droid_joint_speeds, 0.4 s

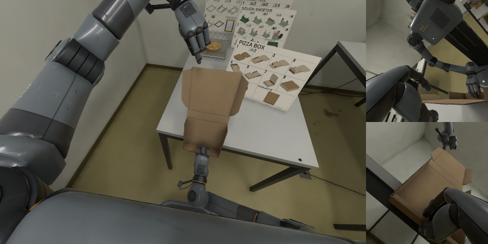R joints 8 21 -76 67 -91 -82 130, 432 -37 680, 87 -9 -49, 49 1 87, 5, tips 17 33 123, 24 54 124, 6 54 124, -13 53 120. L joints 80 35 -37 65 124 -109 -92, 572 32 1115, 2 -34 -94, 85 50 -16, 26, tips 17 -17 124, 26 -75 125, 6 -44 75, -13 -40 67. Torso joints 619. Base. Camera 121 11 1363, 57 9 -82, 15 -99 0

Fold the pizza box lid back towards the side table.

[0.00, -0.01, 0.00, -0.02, 0.00, 0.00, 0.01, 1.00, 0.000, 0.000, 0.000, 0.000, 0.000, 0.000, 0.000, 0.000, 0.000, 0.000, 0.000, 0.000, 0.01, 0.03, -0.08, -0.14, 0.07, -0.10, -0.17, 0.73, 0.000, 0.000, 0.000, 0.000, 0.000, 0.000, 0.000, 0.000, 0.000, 0.000, 0.000, 0.000, 0.004, 0.000, 0.000, 0.000]
